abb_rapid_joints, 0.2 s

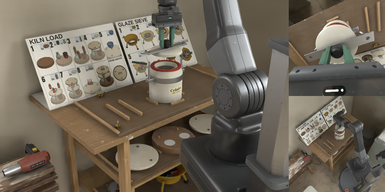R joints -9 34 76 0 70 3, 587 14 1067, 0 0 -100, -9 100 0, 31. Torso joints 499. Base. Camera -675 499 1473, 86 -27 -43, -30 -95 -1
MoveAbsJ [-8.7,34.2,76.0,-0.2,69.6,3.5], vmax, fine, tool0;
g_MoveTo 31.3;
Set_torso [498.7];
Set_base [0.0,0.0,0.0];

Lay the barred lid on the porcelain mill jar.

MoveAbsJ [-8.9,35.2,77.6,-0.2,67.1,3.6], vmax, fine, tool0;
g_MoveTo 0.0;
Set_base [-0.1,0.0,0.0];
